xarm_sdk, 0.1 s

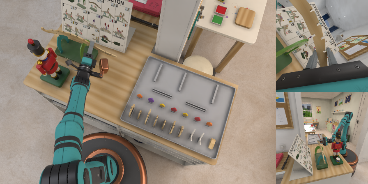R 609 265 175, 98 21 6, 1 -30 95, 30. Base. Camera 135 -189 1146, 32 13 -94, 39 -92 1
arm.set_servo_cartesian([609.2, 265.2, 174.5, 86.4, -17.0, 103.1])
arm.set_gripper_position(234)
base.move(0.0, 0.0, 0.0)

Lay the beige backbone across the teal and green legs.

arm.set_servo_cartesian([609.4, 265.4, 166.2, 86.4, -17.1, 103.1])
arm.set_gripper_position(0)
